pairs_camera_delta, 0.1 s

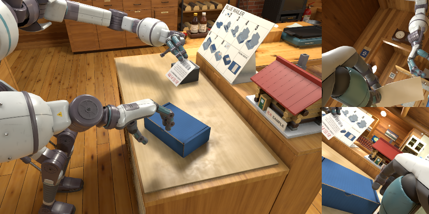R -15 74 741, 43 62 66, 80 -60 4, 65, tips 21 8 154, 30 95 155, 6 93 154. L 92 -208 985, 36 77 -52, 40 38 84, 0, tips 21 -53 152, 30 -69 154, 6 -69 154. Base. Camera 1388, -1 -82 -57

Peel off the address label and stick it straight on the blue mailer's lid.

R: position x=-6 y=+6 z=-2 rotation rx=+1.2 ry=+1.6 rz=-0.6 grip=-18 thumb thumb_x=+0 thumb_y=+11 thumb_z=+0 index index_x=+0 index_y=-8 index_z=+0 middle middle_x=+0 middle_y=-8 middle_z=+0 | L: position x=-5 y=+15 z=-21 rotation rx=-0.5 ry=+2.3 rz=-2.7 thumb thumb_x=+0 thumb_y=-9 thumb_z=-3 index index_x=+0 index_y=+7 index_z=-3 middle middle_x=+0 middle_y=+6 middle_z=-3 | base forward=+0 left=+0 turn_left=+0.0
